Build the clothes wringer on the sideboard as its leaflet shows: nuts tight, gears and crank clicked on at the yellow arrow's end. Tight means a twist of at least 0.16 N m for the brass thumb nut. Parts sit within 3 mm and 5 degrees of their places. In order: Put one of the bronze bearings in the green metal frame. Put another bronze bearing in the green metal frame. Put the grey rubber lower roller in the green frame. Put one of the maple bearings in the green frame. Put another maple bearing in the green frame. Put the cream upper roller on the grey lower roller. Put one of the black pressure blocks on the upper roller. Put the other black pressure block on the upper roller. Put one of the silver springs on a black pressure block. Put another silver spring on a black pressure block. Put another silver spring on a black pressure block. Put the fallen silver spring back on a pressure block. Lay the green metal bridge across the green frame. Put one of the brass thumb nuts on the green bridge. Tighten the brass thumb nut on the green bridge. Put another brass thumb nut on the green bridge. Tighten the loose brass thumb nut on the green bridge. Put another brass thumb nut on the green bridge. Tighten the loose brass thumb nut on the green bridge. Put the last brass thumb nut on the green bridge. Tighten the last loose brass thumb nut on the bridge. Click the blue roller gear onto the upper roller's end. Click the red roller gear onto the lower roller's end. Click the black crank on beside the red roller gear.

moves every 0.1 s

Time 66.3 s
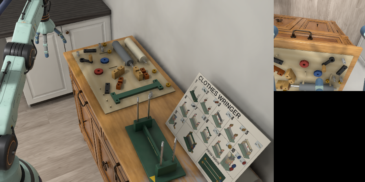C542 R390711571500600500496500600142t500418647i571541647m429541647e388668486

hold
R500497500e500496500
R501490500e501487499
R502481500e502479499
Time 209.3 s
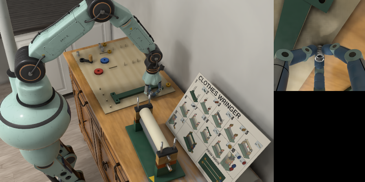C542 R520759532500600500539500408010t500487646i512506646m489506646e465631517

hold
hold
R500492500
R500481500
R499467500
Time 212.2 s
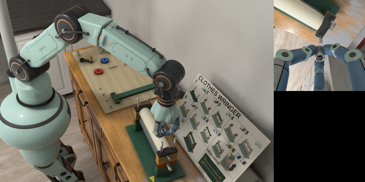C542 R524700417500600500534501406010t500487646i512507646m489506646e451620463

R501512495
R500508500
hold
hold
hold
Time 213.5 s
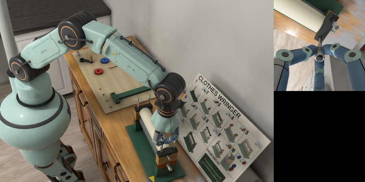C542 R523709416497600503534504406010t500487646i512507646m489506646e454624460

R499509501500501497500
R498519501500501495500
R499523500500500496500
R501523500
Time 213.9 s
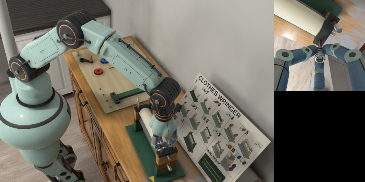C542 R523714416503600503533502406010t500488646i512507646m489506645e453623460

R501525500
R501523501
R501511501
hold
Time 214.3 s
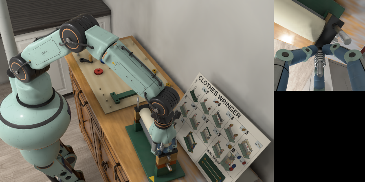C542 R523723416502600503533502406010t500488646i512507647m489506646e455626459

hold
Ri488492493
Rt500507497i491494495m510495495
Rt500502499i497498498m503498498
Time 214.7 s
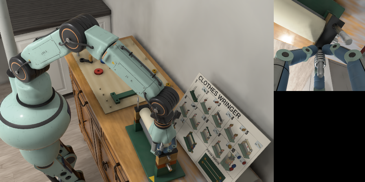C542 R523723416503600503533502406011t500488646i512507647m489507646e455626459

R501500500t500499500i501501500m499501500
Rt500497500i503502500m497501500
Rt500495500i504502500m496502500
Rt500492500i506503500m494504500
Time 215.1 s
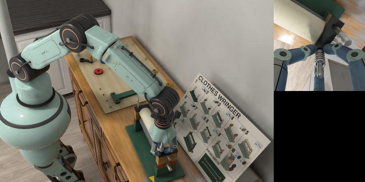C542 R523723416503600503533502406018t500484646i515509647m485508646e455626459

Ri505502500
Rm497502500
Rt500499501
R500499500
hold
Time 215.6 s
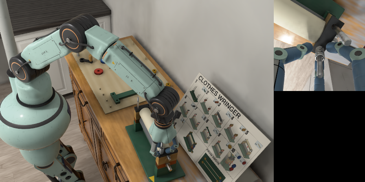C542 R523722416503600503533502406028t500478647i519511647m481511646e455626459

R500499500
hold
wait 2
R500486500
R499471501
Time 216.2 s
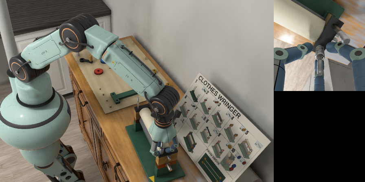C542 R523720416503600503533502406028t500479647i519511647m481511646e454625459

R496464504
R492465510
R484477522
R475490535
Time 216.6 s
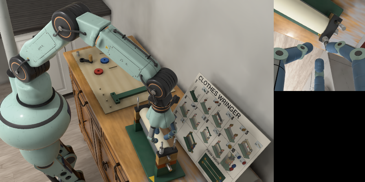C542 R520706421503600503533502406028t500479647i519511647m481511646e448616464

R468500545
R465505549500500501500
R463507550
R462506549500499501500
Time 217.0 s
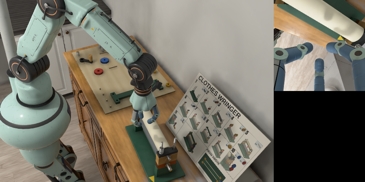C542 R505708442503600502533501406028t500479647i519511647m481511646e436604477

R462505549
R462504550
R462504550
R461505551
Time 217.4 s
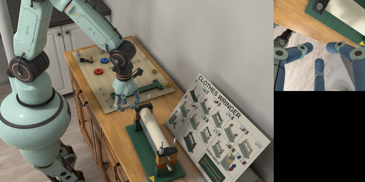C542 R488710463503600502534500406028t500479647i519511647m481511646e421596489

R462505551500499501500
R464504551
R465503550
R464503549
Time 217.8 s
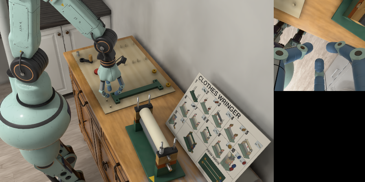C542 R472712486502600500535500406028t500479647i519511647m481511646e406592497

R464505550
R466507551501500501500
R469508554
R471509556501499501500
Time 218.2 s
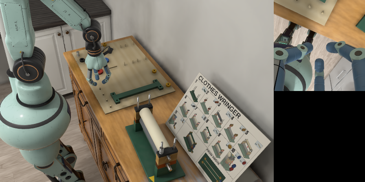C542 R457715508502600500535499406028t500479647i519511647m481511646e395591498

R472510557
R474511557
R477512557
R479514558502500502500t500499500
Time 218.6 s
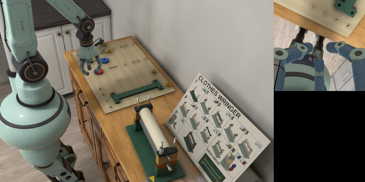C542 R445720533502600499536499407028t500479647i519511647m481511646e399591499

R480516558
R480517559
R479516559501499501500
R479515560
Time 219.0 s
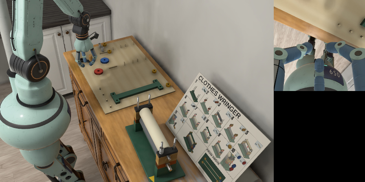C542 R436727557501600499537499407028t500478647i519511647m481511646e408594514

R479515560
R480515561m499501501
R481515560
R481515561
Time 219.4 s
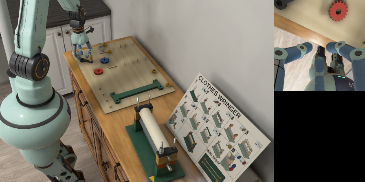C542 R428733582501600499537499407029t500478647i519511647m480511647e411601533

R479516560501499501500
R477517559
R477517559
R479516557
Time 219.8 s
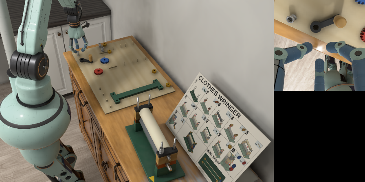C542 R418740608500600499538499407029t500478647i519511647m480512647e408612552

R484518549
R489520537
R493520522
R498516509
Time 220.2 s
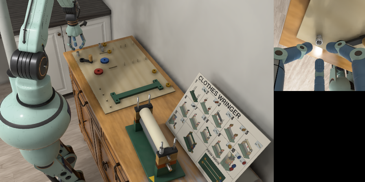C542 R412748623500600499538499407029t500478647i519511647m480512647e406622564

R500509503
hold
hold
hold
